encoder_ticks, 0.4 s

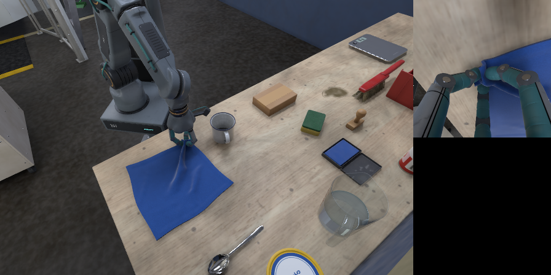R joints -54 22 115 -14 50 41, 310 339 17, 0 0 -100, 100 0 0, 6, tips 0 -8 146, 12 7 143, -8 7 147. Torso joints 455. Camera 810 558 662, -62 -17 -76, -19 98 -6
1437,2293,3358,1894,2621,2510,6,0,-8,146,12,7,143,-8,7,147,455

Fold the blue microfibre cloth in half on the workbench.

1444,2288,3357,1900,2628,2502,11,0,13,133,-4,-3,132,18,-11,126,455
